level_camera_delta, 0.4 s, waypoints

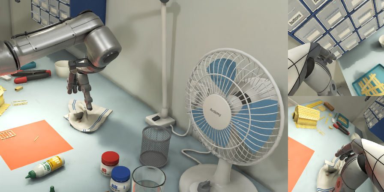R -152 498 962, -1 100 2, -54 -2 84, 99, tips 9 -6 134, 25 109 135, 7 108 135, -11 109 131. L -572 347 1516, 0 100 0, -79 0 -61, 104, tips 9 10 133, 25 -112 135, 7 -113 135, -11 -113 131. Camera 618, 4 44 90, 100 -9 0

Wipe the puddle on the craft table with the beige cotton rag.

done
